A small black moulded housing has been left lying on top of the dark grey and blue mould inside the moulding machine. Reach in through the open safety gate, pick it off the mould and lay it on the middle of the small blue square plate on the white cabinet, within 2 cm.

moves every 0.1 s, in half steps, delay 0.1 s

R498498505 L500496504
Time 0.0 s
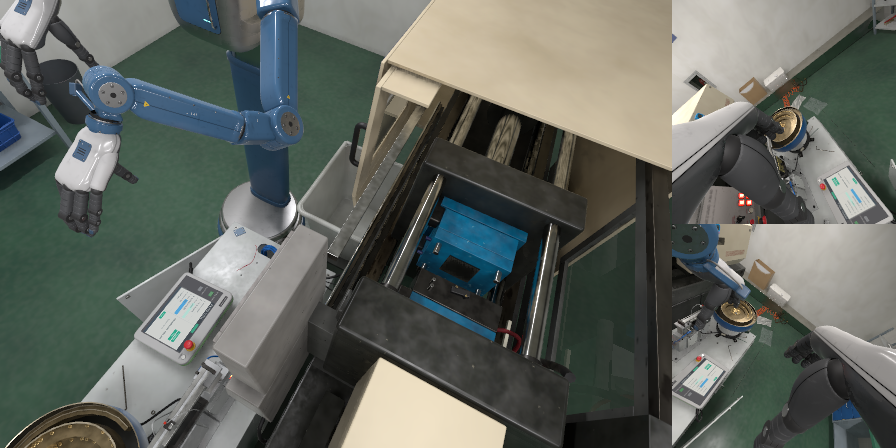C557 R343651451500600500454500411136t521485675i530648677m506649678r482650673l460647646e264602544 L376685383501600500546499589136t521515675i530352677m506351678r482350673l460353646e475680456

Li499500500m500502500
Li497500500m500527498r500515502l500503502
Li494500500m501563479r501559491l502531509
Li493500499m502577446r502584458l509576494
Lm503556439r503571424l511587454
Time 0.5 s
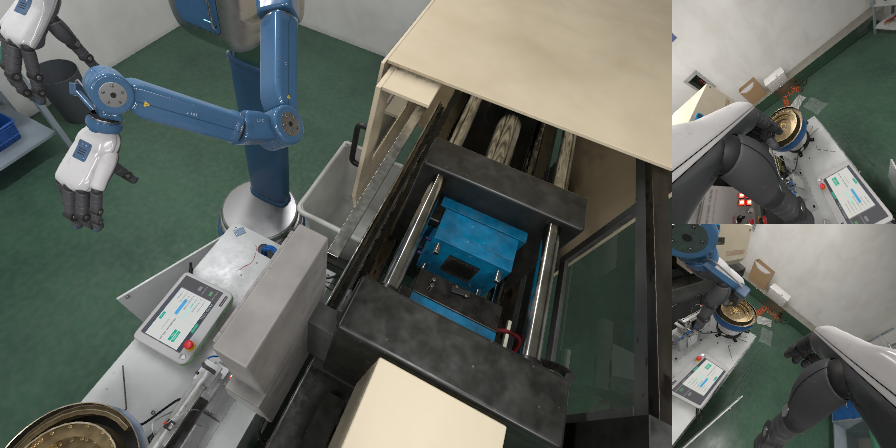C557 R343651451500600501454501411136t521485675i530648677m506649678r482650673l460647646e264602544 L376684383501600500546499589119t521516675i525352677m506399667r483391670l461373654e475680456

Lm502523456r501533433l506555433
Lm501505483r501506465l502516452
Lm500502491r501500492l499498479
Lm500500494r501500498l501498494
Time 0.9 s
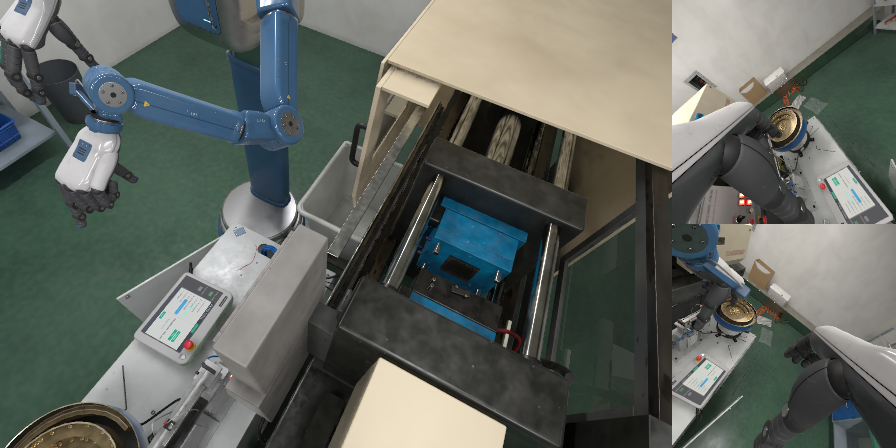C557 R343651451500600501454501411136t521485675i530648677m506649678r482650673l460647646e264602544 L376684383501600500546499589097t521516675i522357678m509438611r485443596l469446591e475680456

R500492504 L498492505m500500495l501498495
R500478504e501486497 L498478505l501500497e490480498
R500460504e501468497 L500460504e490462498
R500448504e501458497 L500446504e489448497
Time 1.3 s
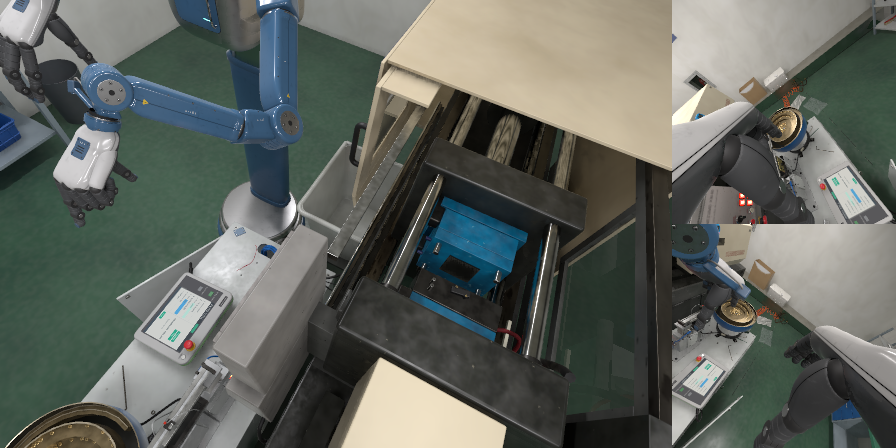C557 R343648450500600500454501411136t521485675i530648677m506649678r482650673l460647646e264601544 L376682383501600500546499589097t521516675i522357678m509438606r486443594l470444585e474679456

R501446506e503458496 L501446506e488448495
R499446507e501458497 L498446505e488450495
R498456505e501464497 L499456503e490456498
R499474503e500476496 L499474503e492466502
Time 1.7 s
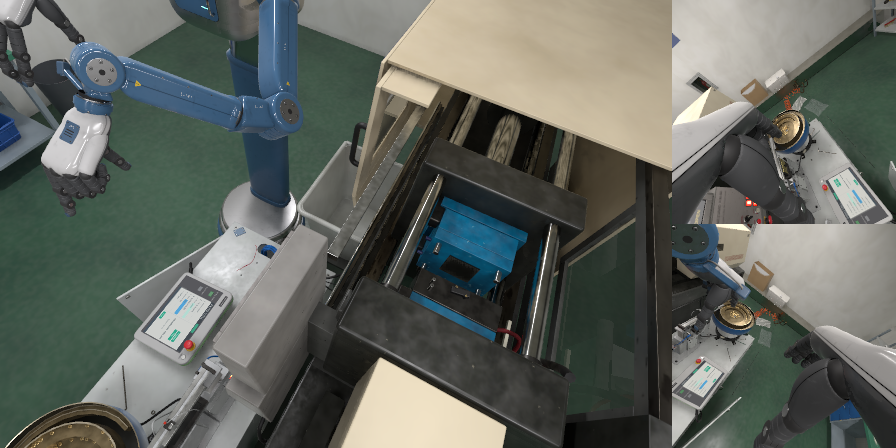C557 R343637451500600500454500411136t521485675i530648677m506649678r482650673l460647646e264590544 L376671383501600500546499589097t521516675i522357678m509438606r486443594l470445585e474669455

R499492503e500494496
Re501502497
hold
hold
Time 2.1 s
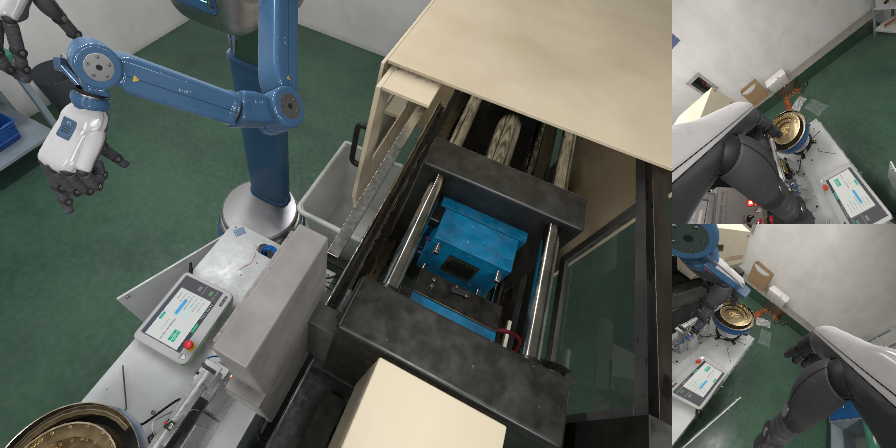C557 R343636451500600501454501411136t521485675i530648677m506649678r482650673l460647646e264587544 L376670383501600501546499589097t521516675i522357678m509438606r486443594l470445585e475665456

hold
L519482501t500497501i499502500
L537468494501500497500t500493501i499505500
L555458475502500495500t500490501i500507499
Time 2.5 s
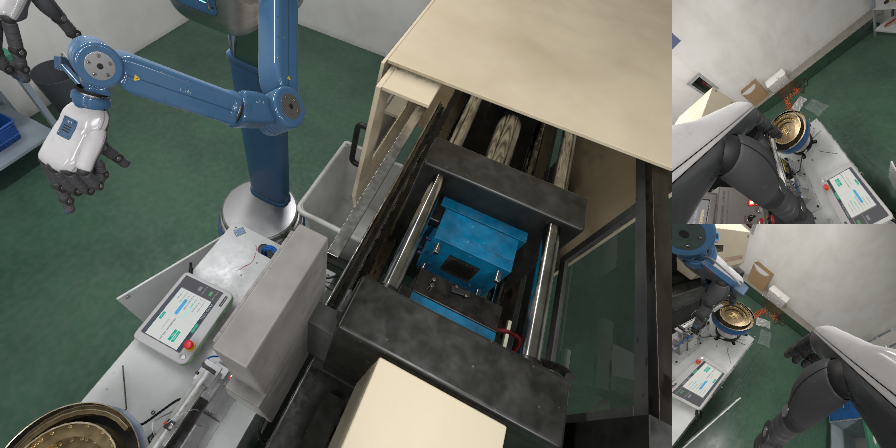C557 R343636451500600501454501411136t521485675i530648677m506649678r482650673l460647646e264587544 L378668382501600500546499589094t522514676i521361679m509438606r486443594l470445585e475665456

L564458459503500494500t500490500i500505498
L575452440506500490500t499490500i500504498
L580450433509500486500t500490500i500505499
L585446426509500484500t500489500i500507500
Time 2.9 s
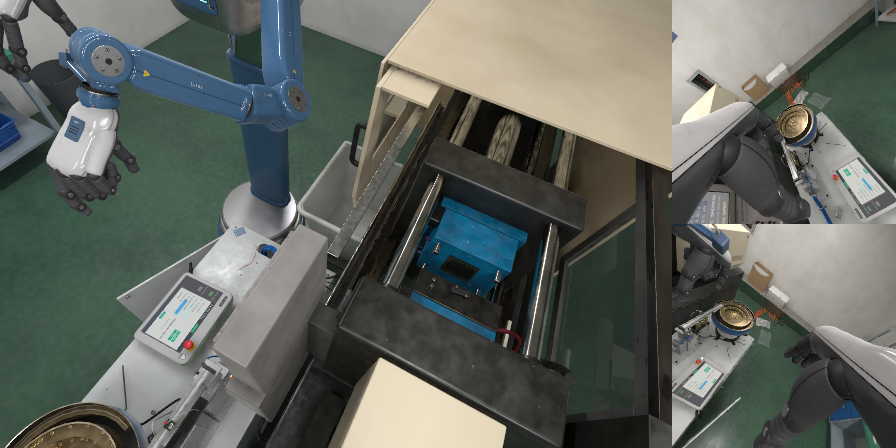C557 R343636451500600500454500411136t521485675i530648677m506649678r482650673l460647646e264587544 L392659372507600504546493588076t521501676i521369678m509438606r486443594l470445585e479657452

L590446425509500482500t500489500i500510500
L591446429508500480500t500489500i500510500
L594446434507500478500t500489500i500511500
L598446437506500477500t500497500i500504500r500500499
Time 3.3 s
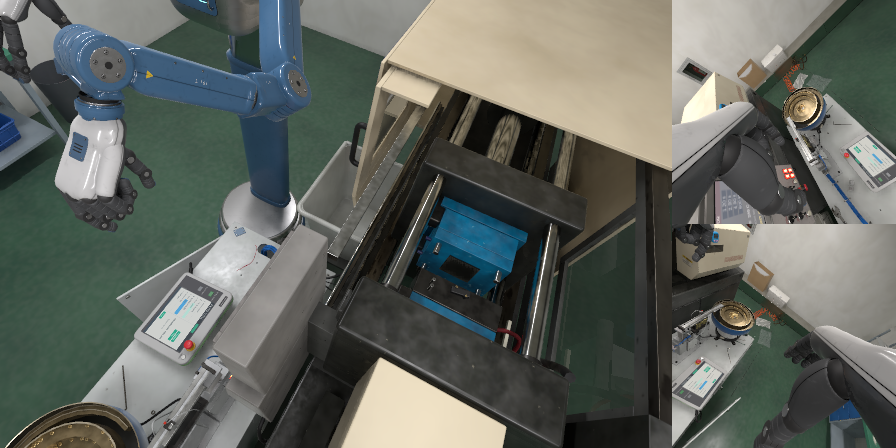C557 R343636450500600501454501411136t521485675i530648677m506649678r482650673l460647646e264587544 L412649356520597512545480587057t521487676i521381678m509438606r486443594l470445585e479641446

L602446441506500477500t501486499i501515499m500500497r500499497l501499498
L605450447506500477500t500499500i500502500m501500500r500499500l501500500
L611452453505500475500t500497500i500501500m500500501r500500501l500500501
L613454461502502474500
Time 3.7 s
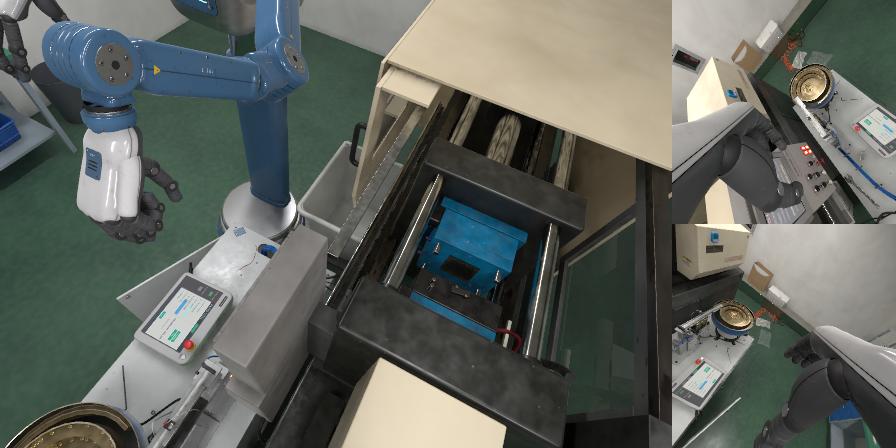C557 R343636451500600500454500411136t521485675i530648677m506649678r482650673l460647646e264587544 L434639343535592519541467585043t522479676i522390678m509438604r486443593l470444584e477624442

L616454470500502475500
L619456482499500476500
L622460492499500476500
L625464502495502478500e539472504
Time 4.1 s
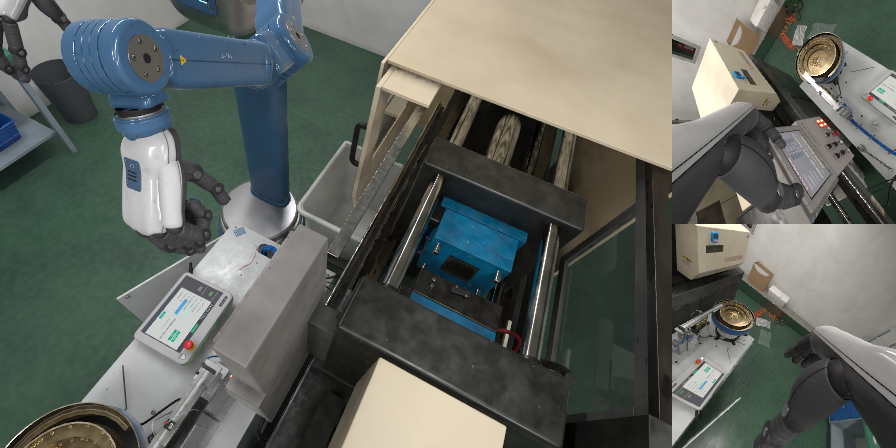C557 R343636450500600501454501411136t521485675i530648677m506649678r482650673l460647646e264587544 L459630337549584521535459584046t522480676i522388678m509438606r486443594l469445585e479611441

L626468512494502480500e556490511
L628474523492502484500e577504518
L626482533489500488500e586518522
L626484542486500491500
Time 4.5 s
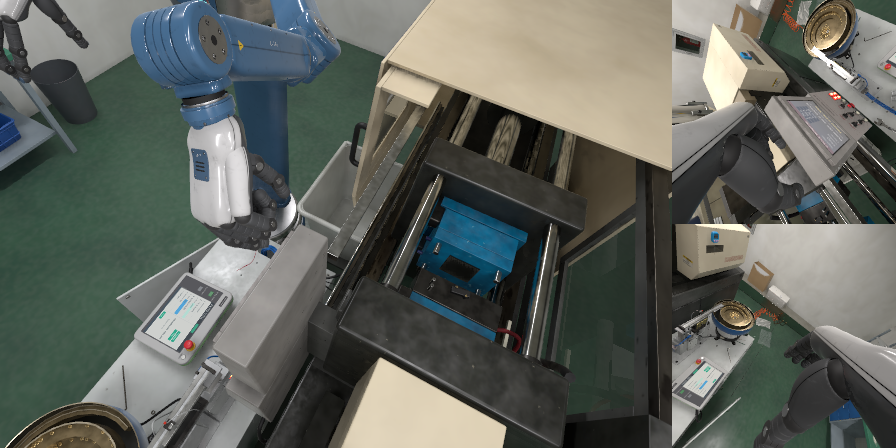C557 R343636451500600500454501411136t521485675i530648677m506649678r482650673l460647646e264587544 L486624338560579517531458586046t522480676i522388678m509438606r486443594l469445585e494609444

L625490552484502495500
L622496560481502499500
L619502566480500501500
L607506566480500506500
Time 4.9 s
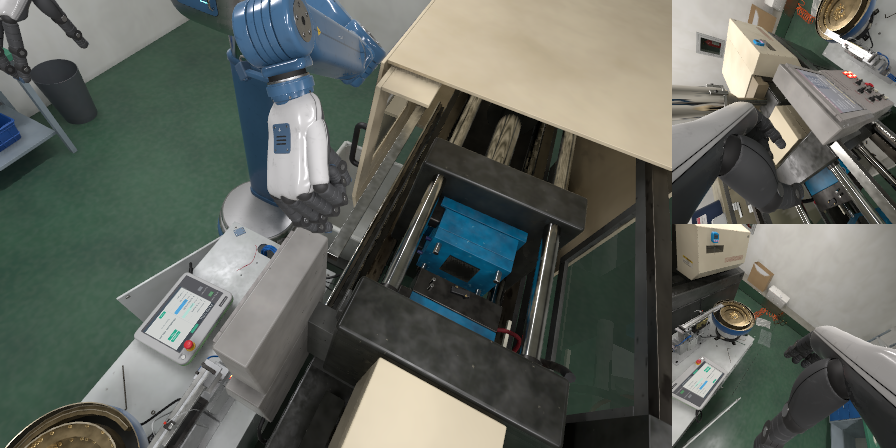C557 R343636451500600501454501411136t521485675i530648677m506649678r482650673l460647646e264587544 L512623347562578505531470590046t522480676i522388678m509438606r486443594l469445585e522617455

L595510563481502508500e612506588
L580512557482502509500e601490589
L568512552485502510500e590474588
L559514548486502512500e583456592
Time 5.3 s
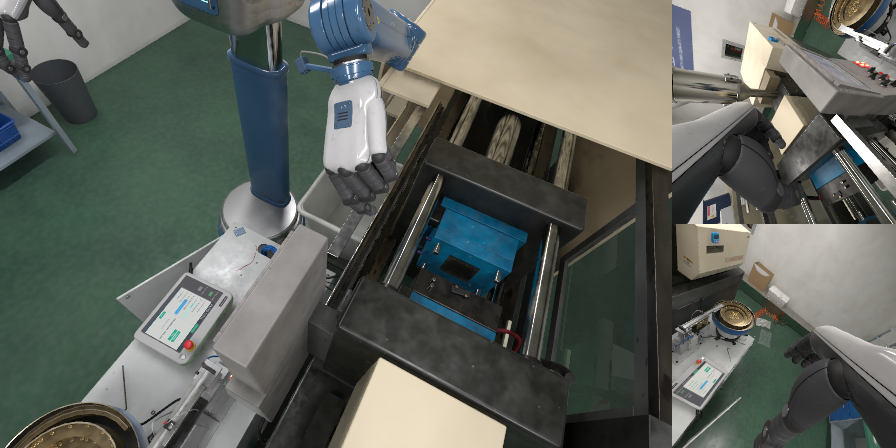C557 R344636451500600501454501411136t521485675i530648677m506649678r482650673l460647646e264587544 L532626358559580493534484593046t522480676i522388678m509438606r486443594l469445585e549618476

L553514544486502512500
L549516542486502512500
L549516542486502512500
L551518545485504515500e543412597
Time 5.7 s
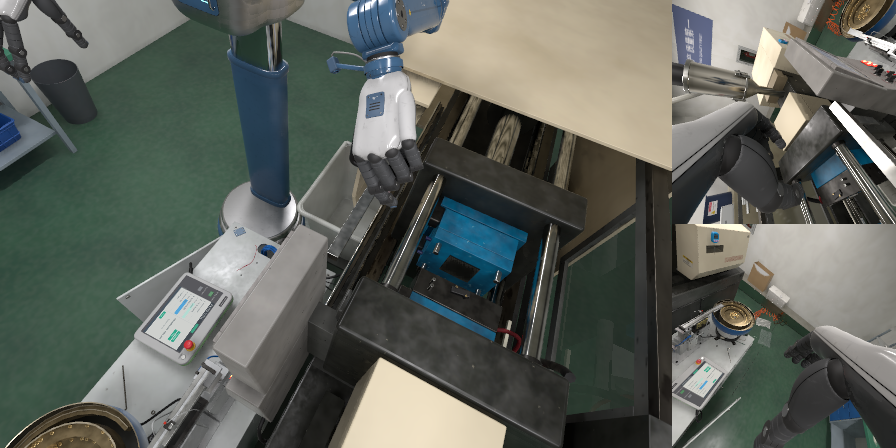C557 R343636451500600501454501411136t521485675i530648677m506649678r482650673l460647646e264587544 L543629365555582484536495593046t522480676i522388678m509438606r486443594l469445585e566604497

L554522546483502518500e535420599
L557526549479498520500
L559532548478494523500
L561538547475492525500
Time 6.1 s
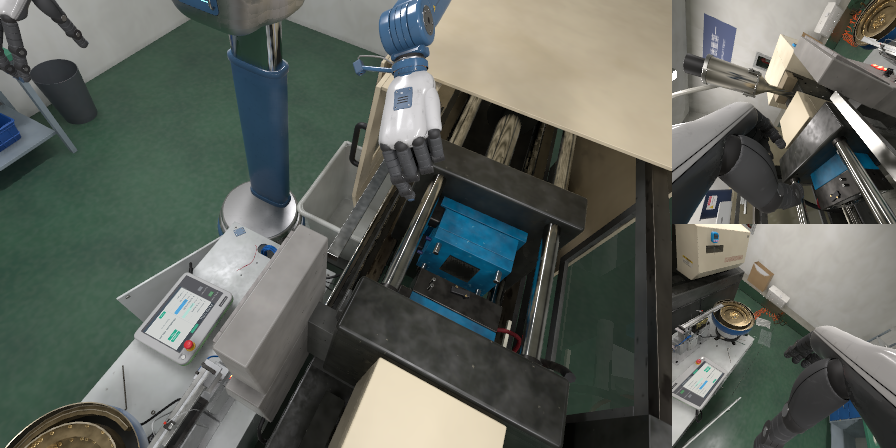C557 R343636451500600501454501411136t521485675i530648677m506649678r482650673l460647646e264587544 L554635373546585473536510593046t522480676i522388678m509438606r486443594l469445585e575586519

L562542544475490529500
L562546544476486531500
L561548538477484533500
L558552533478482535500
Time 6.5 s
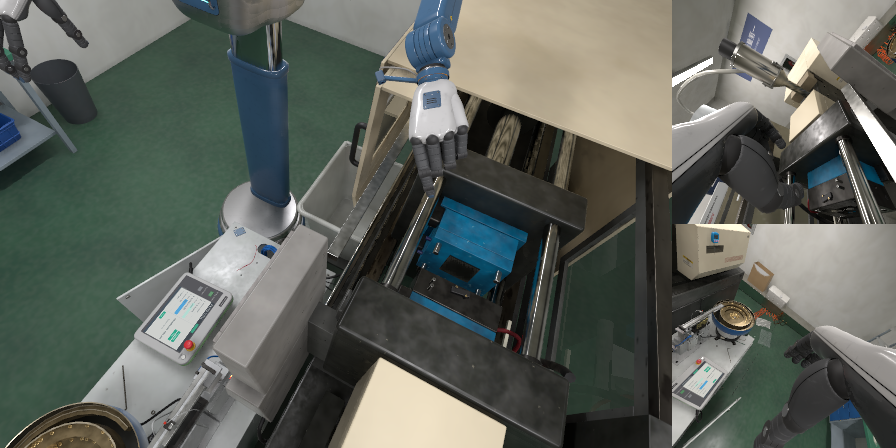C557 R343636451500600500454501411136t521485675i530648677m506649678r482650673l460647646e264587544 L566644381532587461523532592046t522480676i522388678m509438606r486443594l469445585e578580538

L557554526480478535500e515554533
L556560520486474537500e511552517
L556560511488472538500e508550502
L551562502493470538500e506554486
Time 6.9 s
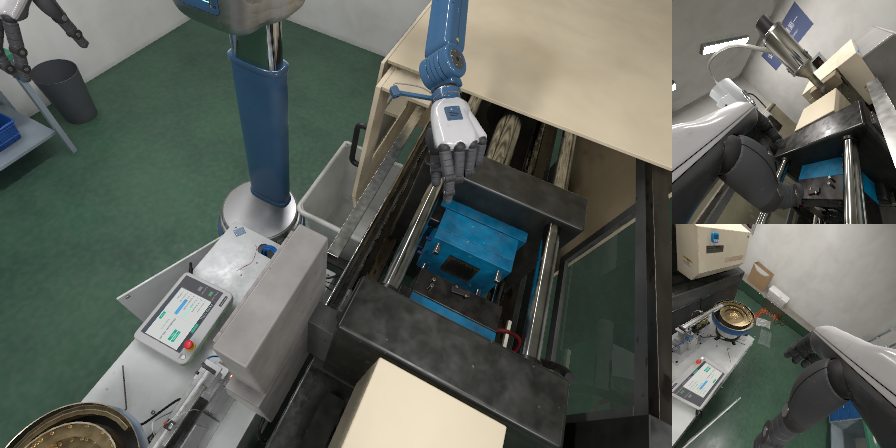C557 R343636451500600500454501411136t521485675i530648677m506649678r482650673l460647646e264587544 L578656385515587454498547588046t522480676i522388678m509438606r486443594l469445585e581589547

L550562492497466538500
L547562482502464538500
L544558472504464534500
L542556464508462532500
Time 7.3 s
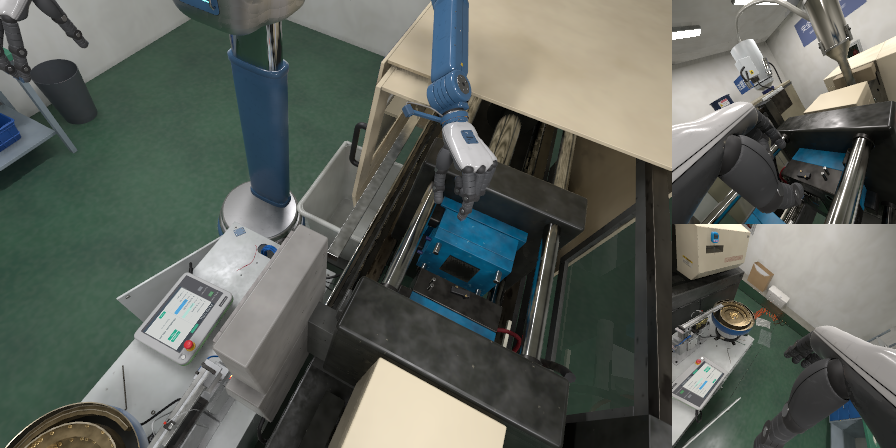C557 R343636451500600500454500411136t521485675i530648677m506649678r482650673l460647646e264587544 L588670382501589454464543583046t522480676i522388678m509438606r486443594l469445585e582599544

L539554454510460528500
L537552446516458526500
L535550438518456522500
L533548430521456518500
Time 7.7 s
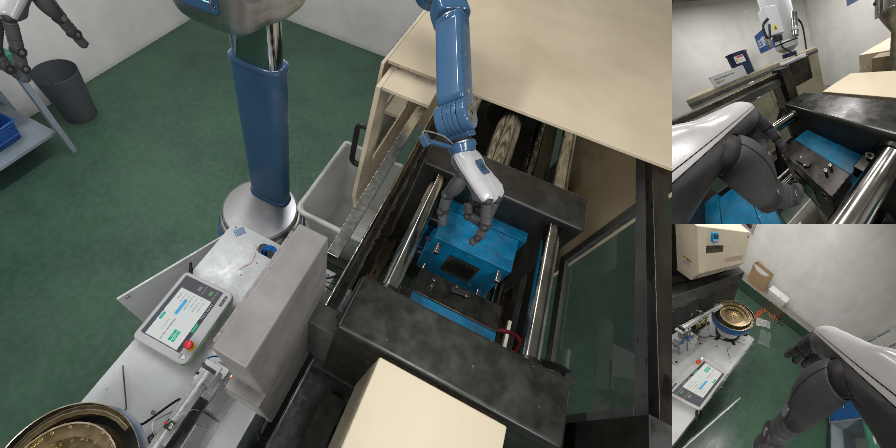C557 R343636451500600500454500411136t521485675i530648677m506649678r482650673l460647646e264587544 L596683371492592462435524572046t522480676i522388678m509438606r486443594l469445585e580603529

L530546428521456514500
L525542428519458510500
L521538432517460507500
L517534441514464504500
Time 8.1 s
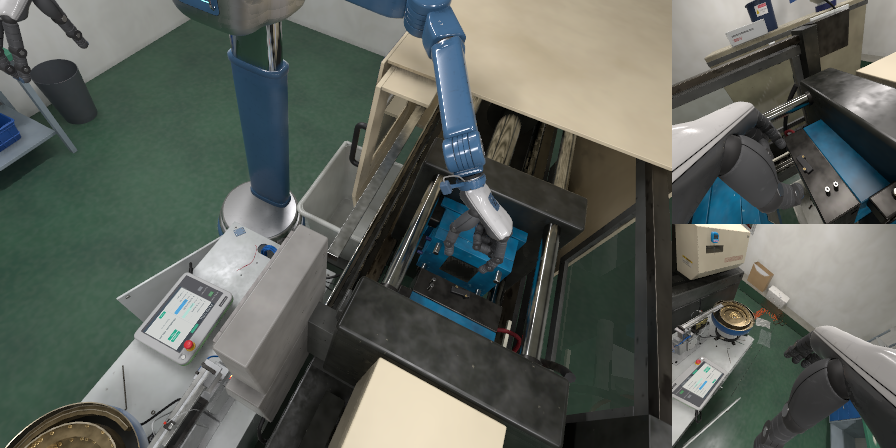C557 R343636450500600500454500411136t521485675i530648677m506649678r482650673l460647646e264587544 L603693356490596472414506551046t522480676i522388678m509438606r486443594l469445585e570609503

L510530454510468502500
L504528469506474499500
L498520483504482498500
L496510497
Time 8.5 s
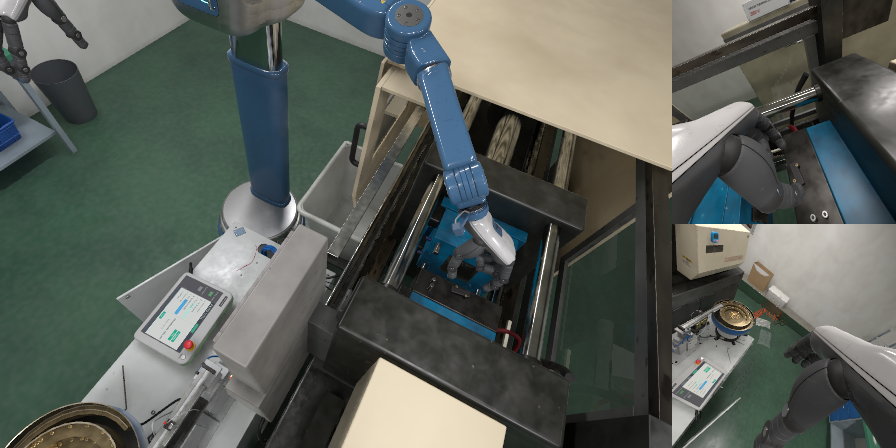C557 R343636450500600500454500411136t521485675i530648677m506649678r482650673l460647646e263587545 L606700346492597477406500533046t522480676i522388678m509438606r486443594l469445585e555615481

hold
hold
hold
hold
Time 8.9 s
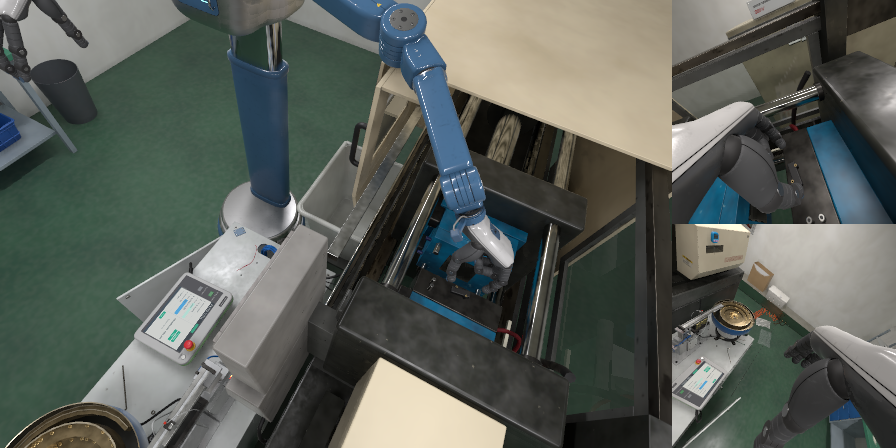C557 R343636451500600500454500411136t521485675i530648677m506649678r482650673l460647646e263587545 L606701346493597477405501531046t522480676i522388678m509438606r486443594l469445585e552617478

L496496505
L494494506
L492492511
hold
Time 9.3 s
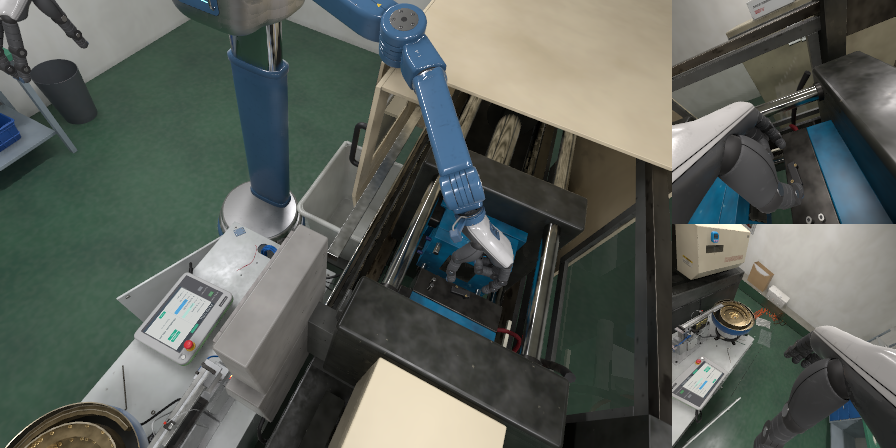C557 R343636450500600501454501411136t521485675i530648677m506649678r482650673l460647646e264587545 L605701346493597477405501531046t522480676i522388678m509438606r486443594l469445585e552617478

hold
hold
hold
L497498504
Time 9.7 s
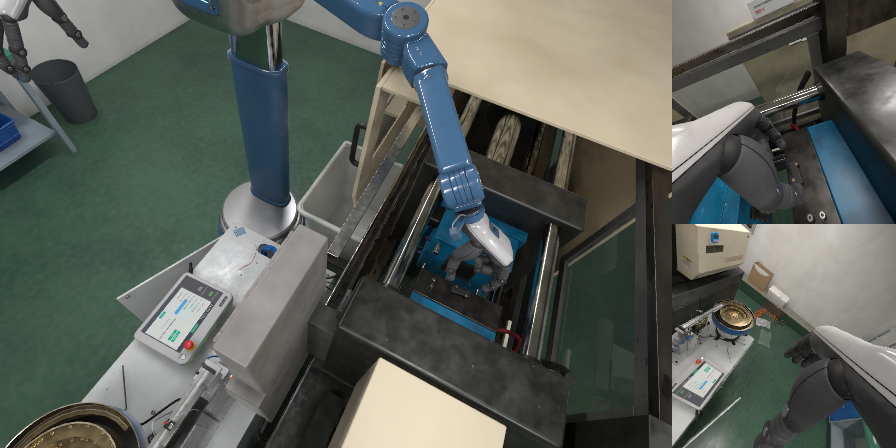C557 R343636451500600500454500411136t521485675i530648677m506649678r482650673l460647646e263587545 L605701347493597477405501531046t522480676i522388678m509438606r486443594l469445585e553616479

L499502503
L500504504
L501506506500498500500
L501506506
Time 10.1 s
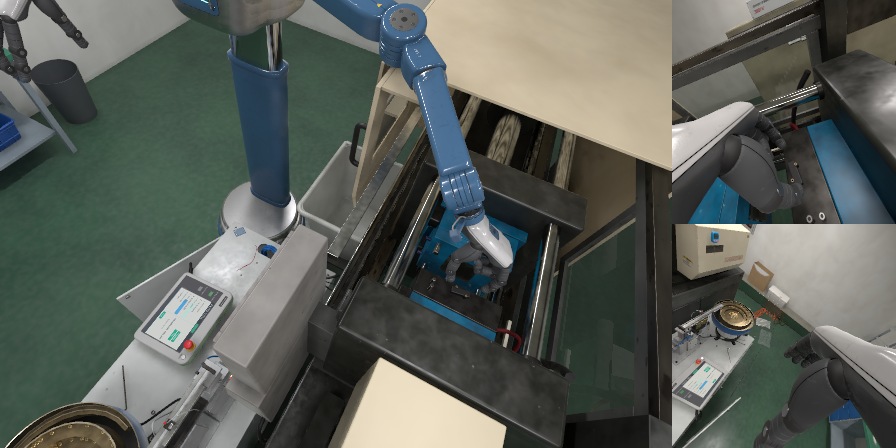C557 R343636451500600501454501411136t521485675i530648677m506649678r482650673l460647646e264587545 L606702346493597477405500531046t522480676i522388678m509438606r486443594l469445585e552617479

L501506506
L499506507
L499508507
L498508505
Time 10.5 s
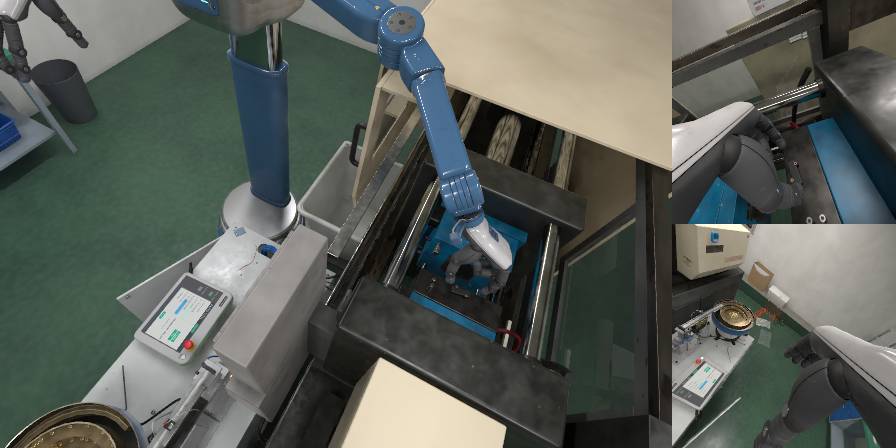C557 R343636451500600500454501411136t521485675i530648677m506649678r482650673l460647646e263587545 L606704346493597477405500530046t522480676i522388678m509438606r486443594l469445585e551618477

L497506506
L497506506
L497508506
L497508506
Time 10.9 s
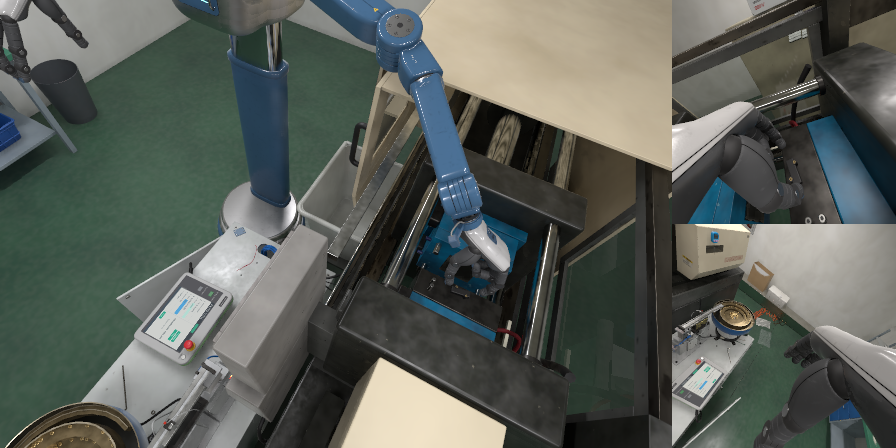C557 R343636451500600501454501411136t521485675i530648677m506649678r482650673l460647646e263587545 L607707346493597477405500530046t522480676i522388678m509438606r486443594l469445585e550619477

L497506506
L498506508
L498506508
L498506508
